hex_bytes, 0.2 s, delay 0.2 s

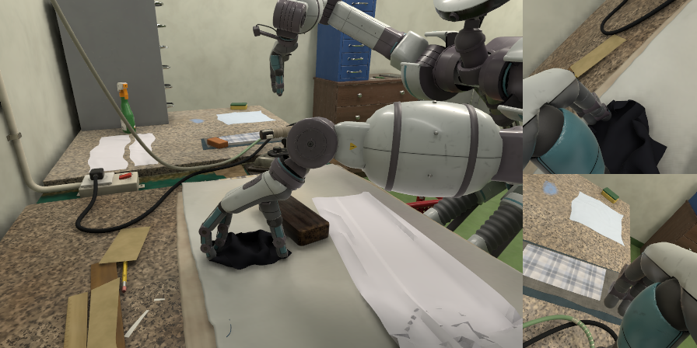R 56 169 1208, 1 100 -1, -7 1 100, 52, tips 22 21 153, 30 94 154, 6 94 154. L -33 383 565, -2 100 -3, 100 2 -7, 112, tips 21 9 153, 29 -120 156, 6 -127 155. Camera 402, -1 37 93, 100 2 0

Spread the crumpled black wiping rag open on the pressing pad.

8007FF8008008008008E88008008008008008008008008007FF7FA7F3800800800114800800800800800800800800800
